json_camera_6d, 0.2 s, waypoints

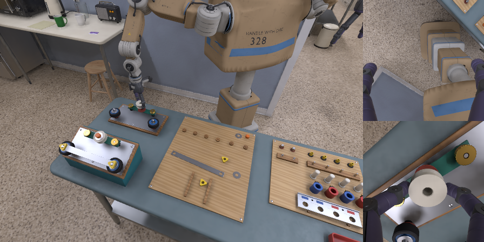R -225 -98 1070, 0 70 71, 52 61 -60, 42, tips 0 -24 146, 0 35 146. L 646 -324 761, 0 70 71, -93 26 -26, 126, tips 0 75 146, 0 -74 147. Base. Camera 1653, 0 -70 -71
{"right": {"position": [-0.225, -0.098, 1.070], "rotation": [0.851, -0.371, 0.371, 0.525, 0.606, -0.598], "gripper": 0.042, "thumb": [0.000, -0.024, 0.146], "index": [0.000, 0.035, 0.146]}, "left": {"position": [0.646, -0.324, 0.761], "rotation": [0.372, 0.662, -0.651, -0.928, 0.263, -0.263], "gripper": 0.126, "thumb": [0.000, 0.075, 0.146], "index": [0.000, -0.074, 0.147]}, "base": [0.000, 0.000, 0.000]}

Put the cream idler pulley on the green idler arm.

{"right": {"position": [-0.225, -0.095, 1.074], "rotation": [0.852, -0.370, 0.371, 0.524, 0.608, -0.596], "gripper": 0.028, "thumb": [0.000, -0.014, 0.143], "index": [0.000, 0.018, 0.143]}, "left": {"position": [0.646, -0.324, 0.761], "rotation": [0.372, 0.661, -0.651, -0.928, 0.263, -0.263], "gripper": 0.126, "thumb": [0.000, 0.075, 0.146], "index": [0.000, -0.074, 0.147]}, "base": [0.000, 0.000, 0.000]}
